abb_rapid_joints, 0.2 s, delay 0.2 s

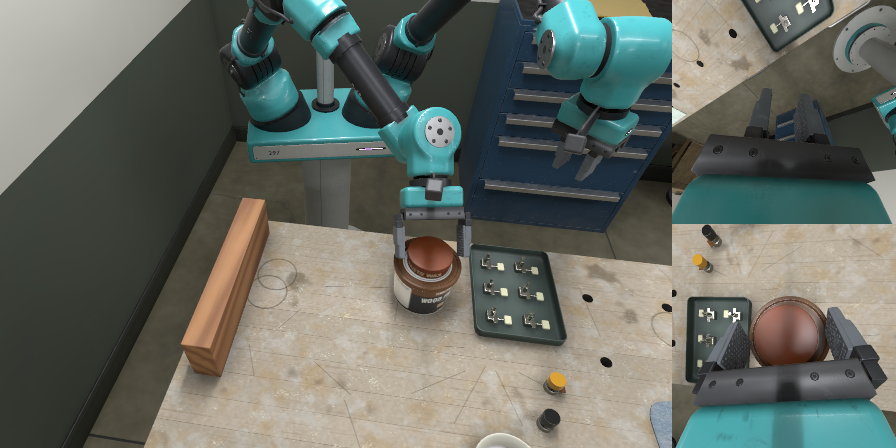R joints -32 53 90 -88 37 -79, 757 126 127, 71 -3 -70, -4 -100 0, 94. L joints -3 32 72 -21 78 133, 683 362 237, 1 1 -100, -82 -57 -1, 30. Camera 1227 -76 694, -69 6 -72, 8 100 1
T_ROB_R: MoveAbsJ [-31.9,52.5,90.3,-87.8,37.2,-79.0], vmax, fine, tool0;
T_ROB_R: g_MoveTo 93.8;
T_ROB_L: MoveAbsJ [-2.9,32.3,71.6,-21.0,77.7,132.7], vmax, fine, tool0;
T_ROB_L: g_MoveTo 30.3;

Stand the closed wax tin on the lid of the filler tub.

T_ROB_R: MoveAbsJ [-33.2,49.9,93.1,-86.9,38.0,-78.8], vmax, fine, tool0;
